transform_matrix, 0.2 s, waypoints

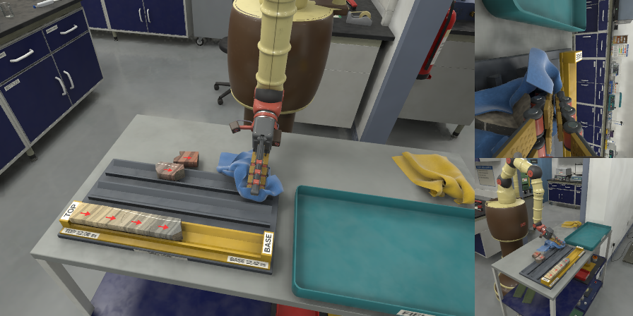R 626 -9 50, 90 -1 -44, 44 -1 90, 2. Base. Camera 1110 5 583, -74 -9 -67, -15 99 3
matrix: 0.019 0.437 0.899 0.626 1.000 -0.013 -0.014 -0.009 0.006 0.899 -0.437 0.050; gripper: 0.002
base: 0.000 0.000 0.000

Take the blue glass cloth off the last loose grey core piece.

matrix: 0.023 0.408 0.913 0.630 1.000 -0.010 -0.021 -0.010 0.000 0.913 -0.408 0.046; gripper: 0.000
